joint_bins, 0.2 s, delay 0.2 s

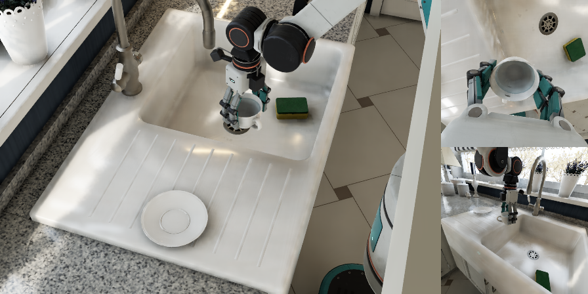R joints 12 25 146 0 90 18, 514 -102 943, 0 0 -100, -50 -87 0, 83. Torso joints 130. Camera 240 846 1948, 22 -62 -76, -95 -33 -1

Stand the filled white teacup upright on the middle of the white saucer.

109 126 125 128 128 147 156 128
